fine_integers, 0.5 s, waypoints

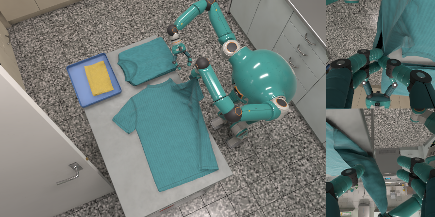R 372 -316 103, 4 74 -67, -100 6 0, 49, tips 0 -34 145, 12 33 146, -12 32 147. L 386 -162 214, -8 -23 -97, 100 -7 -6, 0, tips 0 5 143, 12 -5 145, -12 -6 146. Base. Camera 973 544 1794, -18 -36 -92, -88 48 -1
37233,-31639,10254,-16697,17628,7390,4905,0,-3363,14547,1152,3255,14622,-1151,3249,14652,38566,-16228,21387,21949,20536,-3348,0,0,461,14327,1151,-515,14518,-1151,-640,14601,0,0,0

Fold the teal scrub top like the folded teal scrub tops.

37561,-31665,10113,-16698,17649,7428,4945,0,-3366,14541,1152,3251,14616,-1151,3259,14646,38926,-16257,21242,21966,20561,-3395,0,0,-728,13715,1151,430,14088,-1151,513,14080,-117,-30,-8
